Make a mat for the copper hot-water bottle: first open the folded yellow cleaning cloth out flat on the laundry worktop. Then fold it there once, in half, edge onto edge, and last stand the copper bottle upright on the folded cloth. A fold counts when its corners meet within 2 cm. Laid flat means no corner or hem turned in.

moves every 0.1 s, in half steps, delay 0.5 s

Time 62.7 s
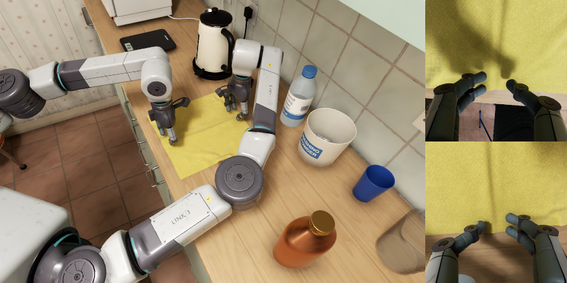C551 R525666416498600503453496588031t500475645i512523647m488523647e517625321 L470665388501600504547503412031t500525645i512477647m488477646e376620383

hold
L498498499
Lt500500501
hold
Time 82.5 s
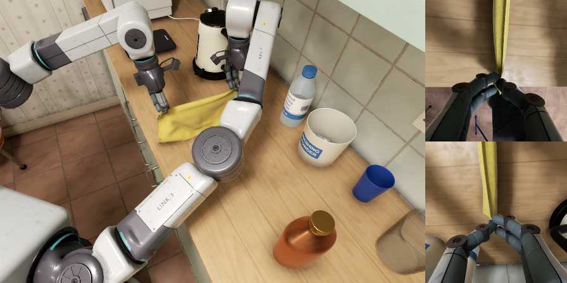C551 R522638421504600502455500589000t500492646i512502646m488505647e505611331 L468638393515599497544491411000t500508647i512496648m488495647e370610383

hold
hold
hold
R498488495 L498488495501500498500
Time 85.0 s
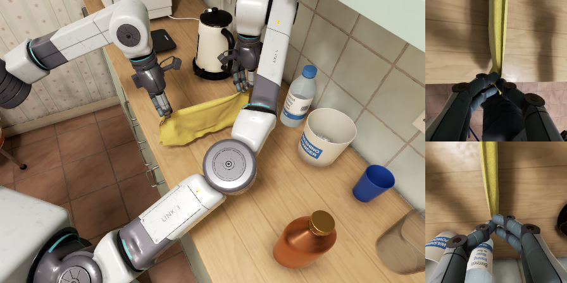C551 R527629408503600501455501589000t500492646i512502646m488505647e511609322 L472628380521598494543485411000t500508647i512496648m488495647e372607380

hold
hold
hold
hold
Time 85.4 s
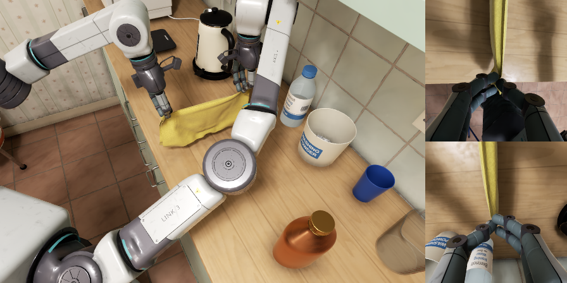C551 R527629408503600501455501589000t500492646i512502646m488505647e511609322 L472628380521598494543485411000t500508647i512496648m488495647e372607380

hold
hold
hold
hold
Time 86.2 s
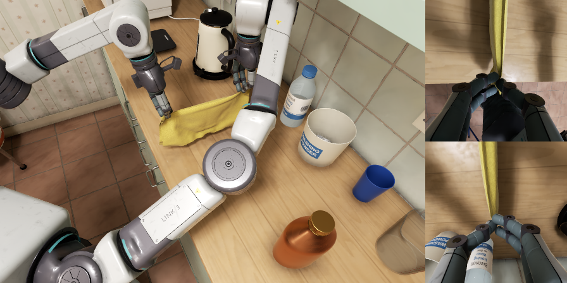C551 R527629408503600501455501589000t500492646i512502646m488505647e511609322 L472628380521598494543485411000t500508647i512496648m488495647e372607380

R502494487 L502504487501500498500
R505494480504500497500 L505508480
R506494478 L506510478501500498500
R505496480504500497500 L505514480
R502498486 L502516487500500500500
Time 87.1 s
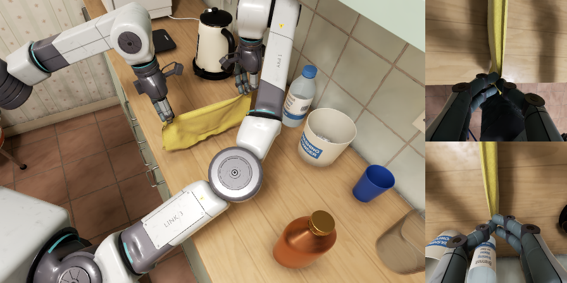C551 R528628404505600504455499589000t500492646i512502646m488505647e514609317 L474631376522597494543485411000t500508647i512496648m488495647e373608380

R485502517 L485504522500502504500
R485502517 L485502522
R487502518 L485504522503500504500
R486502520 L484504524
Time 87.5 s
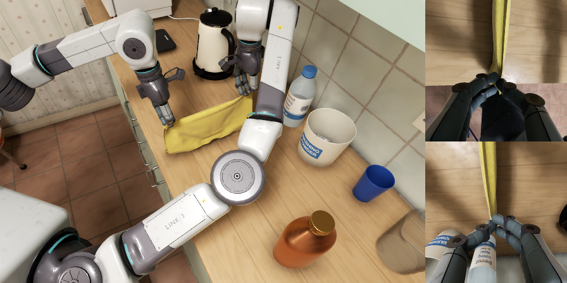C551 R528629405506600504455499589000t500492646i512502646m488505647e514610317 L473635378519598493544485411000t500508647i512496648m488495647e373609380

R486502520498500499500 L485504522500500504500
R487502518 L485502522
R487500514 L489502515501500503500
R492498507 L490500511
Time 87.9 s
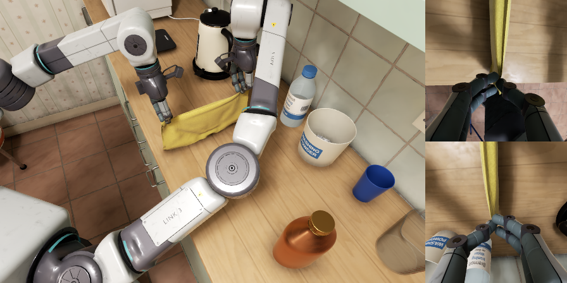C551 R525631410507600504455500589000t500492646i512502646m488505647e511609321 L471636383517598493544486411000t500508647i512496648m488495647e372610382

R492498503 L494498504
hold
R496496498
hold
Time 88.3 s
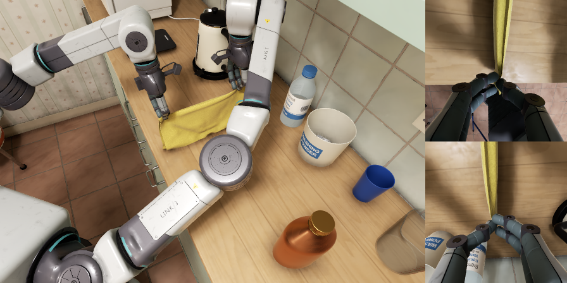C551 R524632414507600503455501589000t500492646i512502646m488505647e509609325 L469637388515599493544487411000t500508647i512496648m488495647e372611382

hold
L495498497
hold
hold
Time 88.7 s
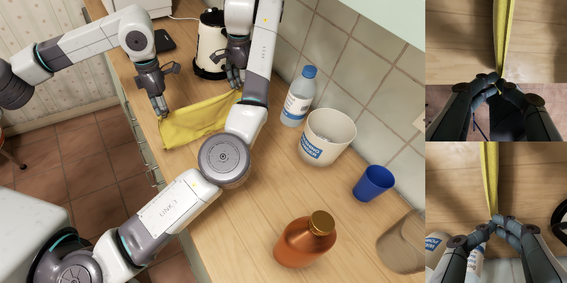C551 R523632415507600503455500589000t500492646i512502646m488505647e508609326 L468638389514599494544488411000t500508647i512496648m488495647e371611383

hold
hold
hold
R492496494 L491494496501500503500
R486496493 L486490493
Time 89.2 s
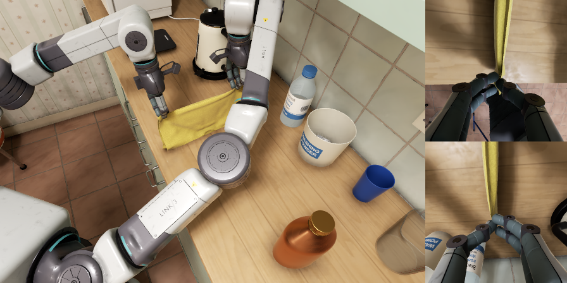C551 R523632415507600503455500589000t500492646i512502646m488505647e508609326 L468638389514599494544488411000t500508647i512496648m488495647e371611383

R478496490499500502500 L478486490502500505500
R473496487 L472486489502500505500
R468496487499500502500 L468488487502500505500
R468496487 L468490484502500505500
R468496487 L468492484503500504500
R468496484 L468496484503500504500
R468496484e501492494 L468500484503500504500
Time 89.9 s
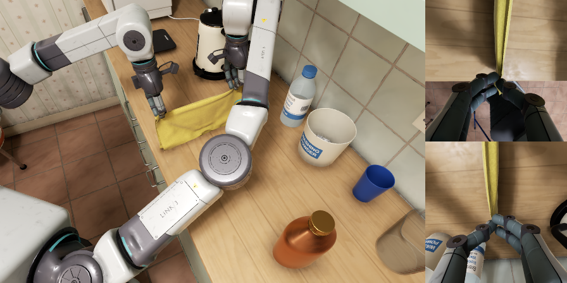C551 R520632414506600503455500589000t500492646i512502646m488505647e509610324 L465636388511599495544490411000t500508647i512496648m488495647e369609384

R468496484e499484488 L468502484504500502500
R471496486501500498500 L472504489504500500500
R477498489 L476508491504500497500
R484498492501500498500 L483508494504500497500
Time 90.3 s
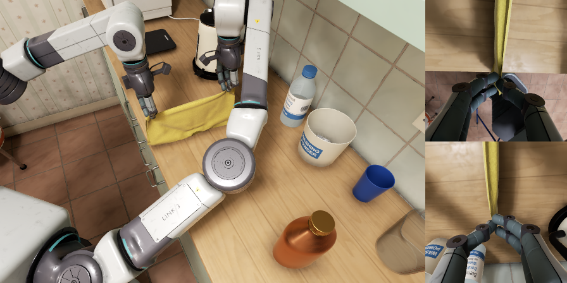C551 R514632411506600503455500589000t500492646i512502646m488505647e511610322 L459635385508600496545493411000t500508647i512496648m488495647e365608386

R487498494501500498500 L487506496
L493502497
hold
L497498496501500498500
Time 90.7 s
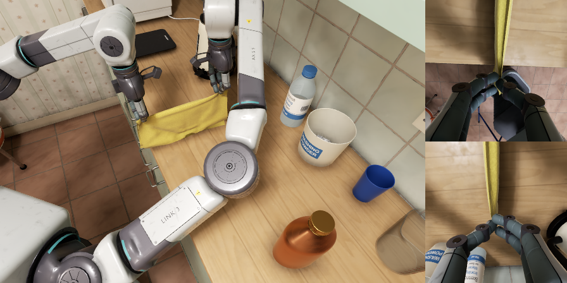C551 R508632409507600503455500589000t500492646i512502646m488505647e512608319 L453636383507600499545496411000t500508647i512496648m488495647e359609390

Le498494499
hold
hold
hold
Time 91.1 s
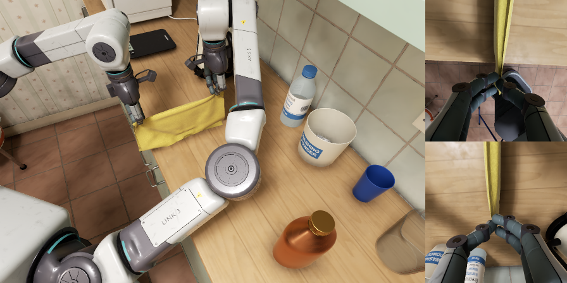C551 R507632408508600503455500589000t500492646i512502646m488505647e512608318 L451638382508600500545497411000t500508647i512496648m488495647e358609391

hold
hold
hold
R496494498 L496496498
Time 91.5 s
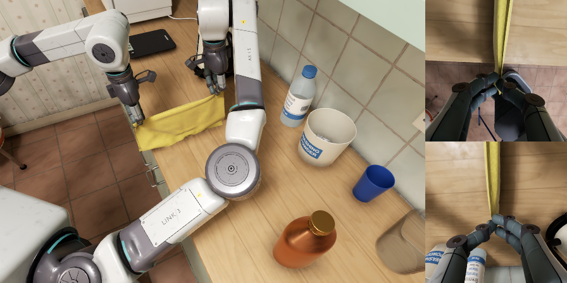C551 R507632408508600503455500589000t500492646i512502646m488505647e512608318 L451638382509600501545497411000t500508647i512496648m488495647e357608391

hold
R498498495
R500500491 L497498501499500502500
R504502487499500502500
R505502485 L496498500499500502500
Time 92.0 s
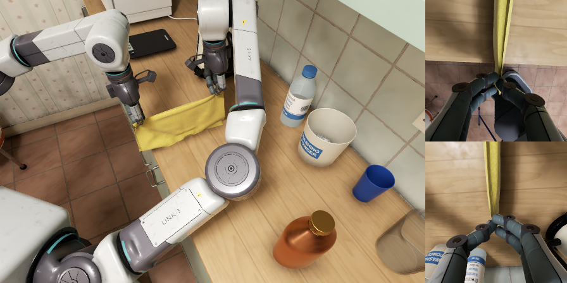C551 R507632408508600503455500589000t500492646i512502646m488505647e512608318 L451638382509600501545497411000t500508647i512496648m488495647e357608391

R503504484499500502500e503498493 L496498500499500502500
R501504485499500502500e502494492 L495498502499500502500
R502504486
R501504489
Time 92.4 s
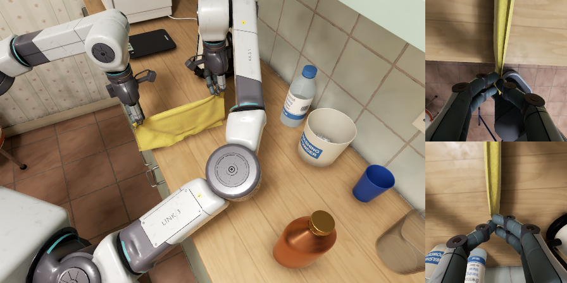C551 R507632407508600503455500589000t500492646i512502646m488505647e513608317 L451638382508600500545497411000t500508647i512496648m488495647e357608390

R501500494 L497496501
hold
hold
hold
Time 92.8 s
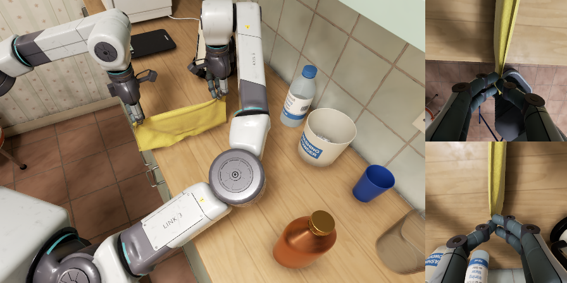C551 R508634404506600503455500589000t500492646i512502646m488505647e515608314 L451638383507600500545497411000t500508647i512496648m488495647e357608391

hold
R496498498
R495500502499500502500 L496498498
R493504505 L496498500
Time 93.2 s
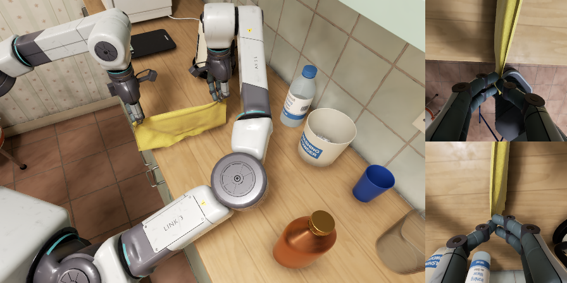C551 R509635403506600503455500589000t500492646i512502646m488505647e515608313 L451638383507600500545497411000t500508647i512496648m488495647e357608390

R491506514 L495500502499500502500
R489506519 L494502504
R488504521499500502500 L493504505
R487506518 L492504507
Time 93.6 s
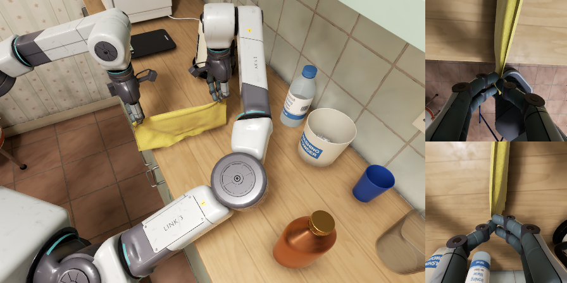C551 R509635403505600502455500589000t500492646i512502646m488505647e515608314 L451638383507600500545497411000t500508647i512496648m488495647e357608391

R487508518499500502500 L492506507501500503500
R488510516 L493506510
R490510517499500502500 L492508512501500503500
R490512517 L490510511501500503500
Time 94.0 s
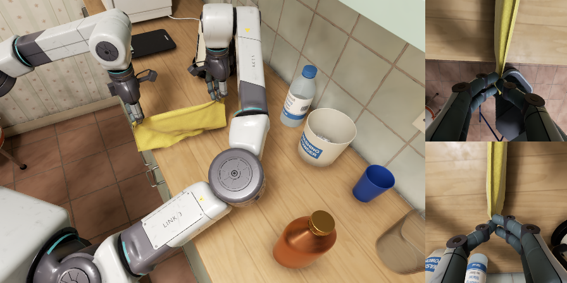C551 R507637407504600502455500589000t500492646i512502646m488505647e513608317 L450639384506600499545497411000t500508647i512496648m488495647e357609391

R488514516 L490510511501500503500
R489514515 L490510511501500503500
R489512515 L490510511501500503500
R489512515499500502500 L490510511501500503500
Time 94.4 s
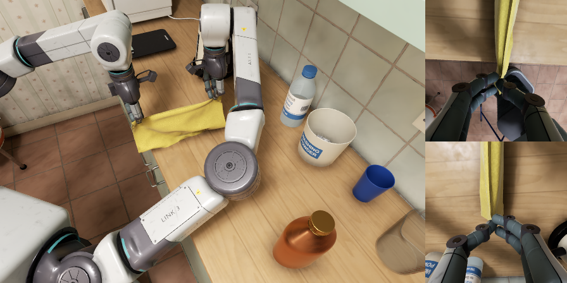C551 R505639411503600501455501589000t500492646i512502646m488505647e512609321 L449641386505600500545498411000t500508647i512496648m488495647e357609391

R491512514 L491508509
R493508510 L494504508
R494502504 L496502503
L496498498
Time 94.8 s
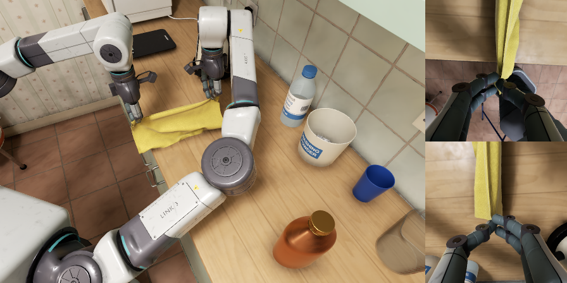C551 R504643415503600501455501589000t500492646i512502646m488505647e510610324 L448644389502600500545499411000t500508647i512496648m488495647e356611392

hold
L496496498
hold
hold
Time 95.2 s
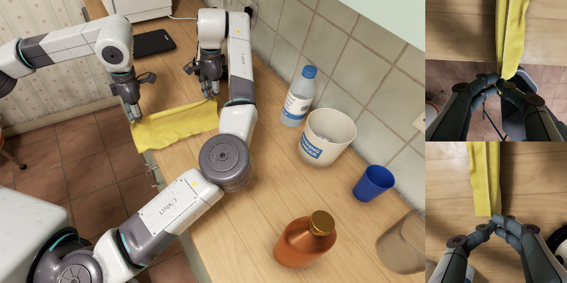C551 R502645417502600500455501589000t500492646i512502646m488505647e509611326 L447645391502600501545500411000t500508647i512496648m488495647e355611393

hold
R498498499 L497498501
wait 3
R497496496
R496498500 L496500500
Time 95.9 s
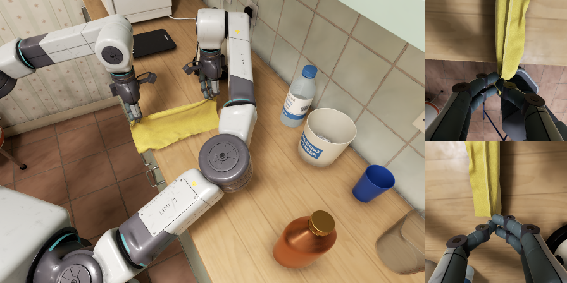C551 R502646417502600500455501589000t500492646i512502646m488505647e509611326 L447646391502600501545500411000t500508647i512496648m488495647e355611393

R492504507 L492506507
R488514516 L488514516499500502500
R485522522499500502500 L484520524
R485526526 L483526527
R482528529 L482528529501500503500
R483526527 L483526527
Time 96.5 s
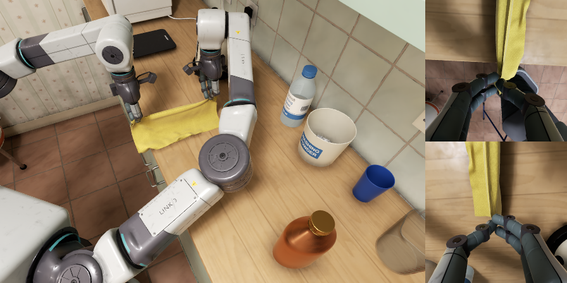C551 R502646418502600500455500589000t500492646i512502646m488505647e509611327 L447646392502600501545500411000t500508647i512496648m488495647e355612394

R482528524 L483528525
R484530524 L483530525
R484530524 L483532525
R488528521 L484532524
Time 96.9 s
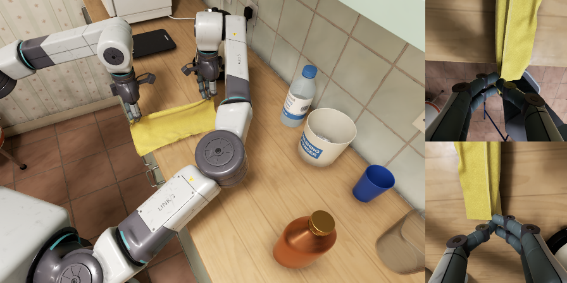C551 R500651423501600500455501589000t500492646i512502646m488505647e506614332 L444651397501600500545500411000t500508647i512496648m488495647e352615396

R488526516 L487528518
R489522513 L489522513
R491516509 L491516509
R493510505 L493510505
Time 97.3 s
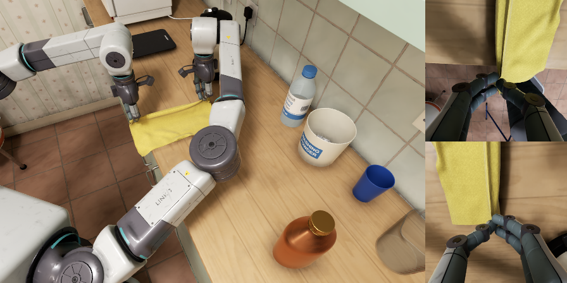C551 R497658429501600500455501589000t500492646i512502646m488505647e503616336 L441658403499600500545501411000t500508647i512496648m488495647e349618398

hold
hold
R497496496499500502500
hold
